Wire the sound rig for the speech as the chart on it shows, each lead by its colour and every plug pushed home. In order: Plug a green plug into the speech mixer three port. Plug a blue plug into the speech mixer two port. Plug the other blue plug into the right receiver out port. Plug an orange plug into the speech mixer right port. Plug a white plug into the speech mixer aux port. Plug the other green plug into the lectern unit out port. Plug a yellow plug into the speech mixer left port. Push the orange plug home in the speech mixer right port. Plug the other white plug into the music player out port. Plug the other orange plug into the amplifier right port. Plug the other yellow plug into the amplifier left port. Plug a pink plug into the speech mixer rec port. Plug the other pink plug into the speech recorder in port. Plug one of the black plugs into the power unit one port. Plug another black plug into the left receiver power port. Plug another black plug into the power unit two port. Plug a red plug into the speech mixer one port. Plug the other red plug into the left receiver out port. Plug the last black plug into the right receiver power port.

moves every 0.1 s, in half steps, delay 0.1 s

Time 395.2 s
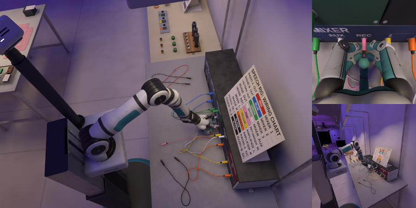C557 R551833409566575504444554437024t500476647i523492647m507512643r512483593l486497643e474693386

Rm503502503l496498503
Rl499499502
Rl500500502
Rm500499501l501500501
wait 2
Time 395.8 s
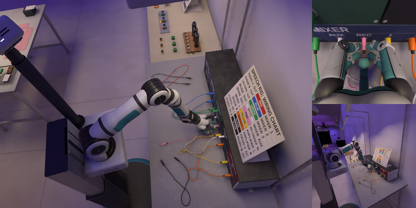C557 R551833409566575504444554437027t500476647i523492647m511515647r512483593l482495646e474693386

R495492498
R490486498
R483478496
R472472496
R459470495
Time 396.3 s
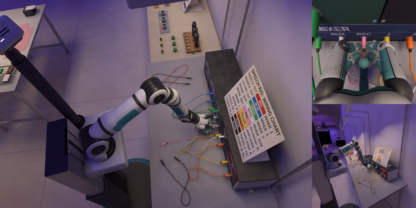C557 R549830409566575504444554437027t500476647i523492647m511515647r512483593l483495646e472688386

R448470496500504500500
R444470495501520502500
R446474496499534503500
R455480497499542503500
